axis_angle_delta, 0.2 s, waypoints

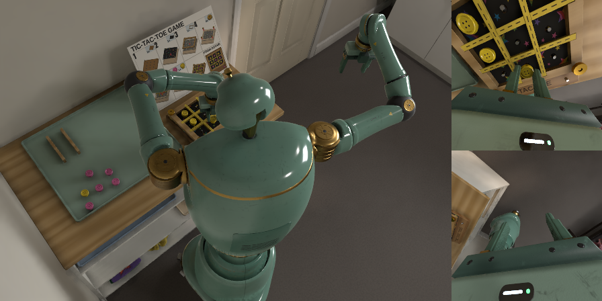R 405 -510 294, 1 0 -100, -17 -99 0, 75. L 441 15 72, -1 -1 -100, -7 -100 1, 26. Base. Camera -499 257 1386, 50 -17 -85, -23 -97 5

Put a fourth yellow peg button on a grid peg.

right position: -0.1 0.0 0.0; rotation: -0.21 0.97 -0.08 0.3
left position: 0.0 -0.1 -0.1; gripper: 2.1
base: 0.0 0.0 0.0
